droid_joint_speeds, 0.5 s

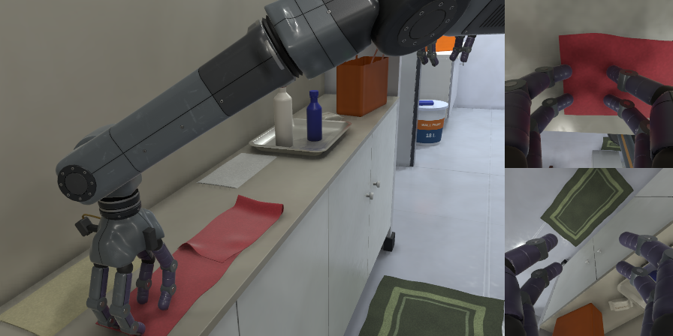R joints 95 30 -83 97 96 -99 -23, 644 -40 1124, 0 0 -100, 0 100 0, 79, tips 22 -49 176, 22 49 176, -22 49 176, -22 -49 176. L joints 59 108 -108 54 -51 61 -109, 183 907 863, -1 0 -100, 73 -68 -1, 44, tips 22 31 176, 22 -31 176, -22 -31 175, -22 31 176. Torso joints 677. Camera -434 884 1320, 89 -26 -36, -31 -95 -7

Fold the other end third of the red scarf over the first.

[0.00, 0.00, 0.00, 0.00, 0.00, 0.00, 0.00, 0.47, 0.000, 0.000, 0.000, 0.000, 0.000, 0.000, 0.000, 0.000, 0.000, 0.000, 0.000, 0.000, 0.00, 0.00, -0.01, 0.00, 0.01, 0.00, 0.00, 0.79, 0.000, -0.014, -0.001, 0.000, 0.012, 0.000, 0.000, 0.011, 0.000, 0.000, -0.011, 0.000, 0.000]
